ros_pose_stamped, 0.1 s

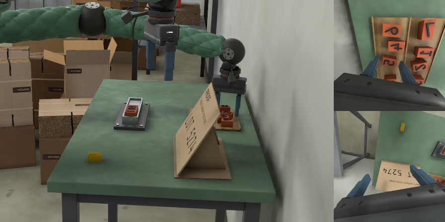R 622 -401 279, 0 0 -100, 0 100 0, 110. L 1003 -98 33, 0 0 -100, -79 61 0, 55. Camera 98 -1664 625, 38 87 -32, 92 -39 4
right_pose: {position: {x: 0.6221, y: -0.4008, z: 0.2790}, orientation: {x: 0.000, y: -1.000, z: -0.001, w: 0.001}}
right_gripper: {position: 0.1100}
left_pose: {position: {x: 1.0029, y: -0.0984, z: 0.0327}, orientation: {x: -0.442, y: 0.897, z: 0.001, w: 0.001}}
left_gripper: {position: 0.0554}

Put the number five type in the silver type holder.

right_pose: {position: {x: 0.6222, y: -0.4006, z: 0.2790}, orientation: {x: 0.000, y: -1.000, z: 0.000, w: 0.001}}
left_pose: {position: {x: 1.0029, y: -0.0977, z: 0.0329}, orientation: {x: -0.442, y: 0.897, z: 0.000, w: 0.001}}
left_gripper: {position: 0.0264}
